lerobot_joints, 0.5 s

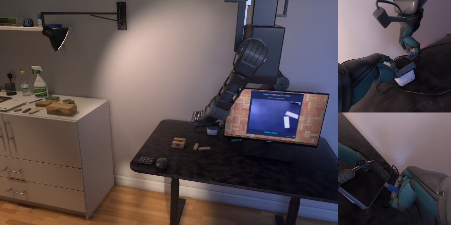R joints -46 12 -7 115 -34 -81 101, 138 -353 55, -15 -3 -99, 15 -99 1, 6, tips 18 32 106, 19 60 108, 7 46 63, -10 43 55. L joints 23 -9 -75 50 93 -33 -77, 253 -270 54, -19 -35 -92, 4 93 -37, 0, tips 33 -78 95, 28 -109 122, 5 -40 64, -10 -38 59. Torso joints 518. Base. Camera 106 1473 820, 22 -91 -35, -97 -24 2
{"right_j1.pos": -46.5, "right_j2.pos": 11.6, "right_j3.pos": -7.0, "right_j4.pos": 115.3, "right_j5.pos": -34.3, "right_j6.pos": -81.5, "right_j7.pos": 100.5, "right_grip.pos": 7, "right_thumb_x.pos": 17.9, "right_thumb_y.pos": 31.7, "right_thumb_z.pos": 106.5, "right_index_x.pos": 18.8, "right_index_y.pos": 60.5, "right_index_z.pos": 107.5, "right_middle_x.pos": 6.5, "right_middle_y.pos": 45.6, "right_middle_z.pos": 62.6, "right_ring_x.pos": -10.0, "right_ring_y.pos": 43.1, "right_ring_z.pos": 55.4, "left_j1.pos": 22.8, "left_j2.pos": -8.5, "left_j3.pos": -75.4, "left_j4.pos": 49.9, "left_j5.pos": 92.6, "left_j6.pos": -33.1, "left_j7.pos": -77.1, "left_grip.pos": 0, "left_thumb_x.pos": 32.8, "left_thumb_y.pos": -78.1, "left_thumb_z.pos": 94.7, "left_index_x.pos": 28.1, "left_index_y.pos": -108.5, "left_index_z.pos": 121.5, "left_middle_x.pos": 5.3, "left_middle_y.pos": -40.5, "left_middle_z.pos": 64.3, "left_ring_x.pos": -9.6, "left_ring_y.pos": -38.0, "left_ring_z.pos": 59.0, "t1.pos": 517.9, "forward.pos": 0.0, "left.pos": 0.0, "turn_left.pos": 0.0}

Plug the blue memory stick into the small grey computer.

{"right_j1.pos": -45.7, "right_j2.pos": 13.3, "right_j3.pos": -8.2, "right_j4.pos": 115.2, "right_j5.pos": -33.2, "right_j6.pos": -82.8, "right_j7.pos": 101.8, "right_grip.pos": 0, "right_thumb_x.pos": 18.3, "right_thumb_y.pos": 36.4, "right_thumb_z.pos": 103.5, "right_index_x.pos": 20.0, "right_index_y.pos": 52.6, "right_index_z.pos": 102.8, "right_middle_x.pos": 6.5, "right_middle_y.pos": 45.2, "right_middle_z.pos": 63.1, "right_ring_x.pos": -9.9, "right_ring_y.pos": 42.7, "right_ring_z.pos": 55.8, "left_j1.pos": 23.1, "left_j2.pos": -8.8, "left_j3.pos": -76.4, "left_j4.pos": 48.9, "left_j5.pos": 91.3, "left_j6.pos": -32.5, "left_j7.pos": -75.6, "left_grip.pos": 0, "left_thumb_x.pos": 32.9, "left_thumb_y.pos": -78.1, "left_thumb_z.pos": 94.9, "left_index_x.pos": 26.1, "left_index_y.pos": -96.6, "left_index_z.pos": 125.5, "left_middle_x.pos": 5.3, "left_middle_y.pos": -40.5, "left_middle_z.pos": 64.2, "left_ring_x.pos": -9.6, "left_ring_y.pos": -37.3, "left_ring_z.pos": 59.1, "t1.pos": 518.1, "forward.pos": 0.0, "left.pos": 0.0, "turn_left.pos": 0.0}
